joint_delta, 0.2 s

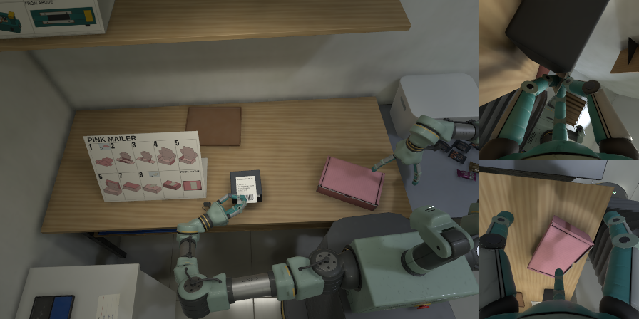R joints 105 38 -78 122 -116 127 71, 388 -152 165, 3 -2 -100, -87 49 -4, 142, tips 0 -82 146, 71 41 147, -71 41 147. L joints 71 98 -103 95 -14 78 -85, 363 419 78, 46 -88 -11, 79 35 51, 0, tips 0 7 146, 6 -3 146, -5 0 143. Torso joints 247. Base. Camera -106 439 1192, 50 -2 -86, -11 -99 -4

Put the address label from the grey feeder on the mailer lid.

R503500502501502502501500i500500500m500500500 L517536492525480510510539t500470478i465520464m529513473 T498 B500500500
